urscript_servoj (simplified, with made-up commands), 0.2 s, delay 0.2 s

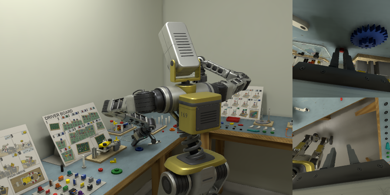R joints 99 75 -70 112 -76 115 18, 352 -353 321, 0 0 -100, 38 -92 0, 33. L joints 77 14 -116 96 -147 83 122, 485 70 16, 63 23 -74, -35 94 0, 13. Torso joints 447. Base. Camera -991 786 629, 86 -47 -19, -49 -87 -2
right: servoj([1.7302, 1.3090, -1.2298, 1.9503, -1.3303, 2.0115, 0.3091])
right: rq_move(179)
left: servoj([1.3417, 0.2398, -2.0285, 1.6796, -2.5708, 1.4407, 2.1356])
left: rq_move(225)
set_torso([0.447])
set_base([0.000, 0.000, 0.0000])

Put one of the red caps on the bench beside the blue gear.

left: rq_move(188)
set_base([0.000, 0.000, -0.0001])
